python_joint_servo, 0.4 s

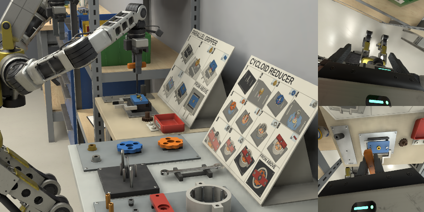R joints 129 51 -104 84 -68 109 -148, 446 -310 144, 0 0 -100, 2 -100 0, 17. L joints 128 33 -68 107 138 -115 92, 255 114 223, 0 0 -100, 0 -100 0, 110. Torso joints 238. Base. Camera -194 -2085 584, 36 89 -29, 92 -38 -1
right.servo_j([2.245, 0.897, -1.819, 1.465, -1.181, 1.898, -2.585])
right.gripper.move(0.017)
left.servo_j([2.225, 0.574, -1.185, 1.872, 2.402, -2.011, 1.611])
left.gripper.move(0.110)
torso.move(0.238)
base.move(0.000, 0.000, 0.000)

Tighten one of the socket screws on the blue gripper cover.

right.servo_j([2.247, 0.895, -1.816, 1.467, -1.180, 1.900, -2.580])
right.gripper.move(0.000)
